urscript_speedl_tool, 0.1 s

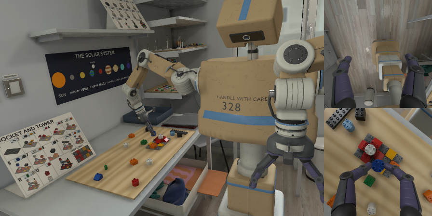R -106 501 1255, 37 93 3, 9 0 -100, 27, tips 0 -21 146, 0 22 146. L 263 358 450, 0 100 0, -88 0 48, 126, tips 0 75 146, 0 -74 147. Base. Camera 591, -3 27 96, 100 10 0

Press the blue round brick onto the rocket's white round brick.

speedl(in_tool([0.094, -0.077, 0.044, -0.18, -0.02, 0.47]), a=5) # right
rq_move(231) # right
set_thumb([0.000, 0.000, 0.000]) # right
set_index([0.000, 0.000, 0.000]) # right
speedl(in_tool([0.000, 0.000, 0.000, 0.00, 0.00, 0.00]), a=5) # left
rq_move(0) # left
set_thumb([0.000, 0.000, 0.000]) # left
set_index([0.000, 0.000, 0.000]) # left
set_base([0.000, 0.000, 0.00])
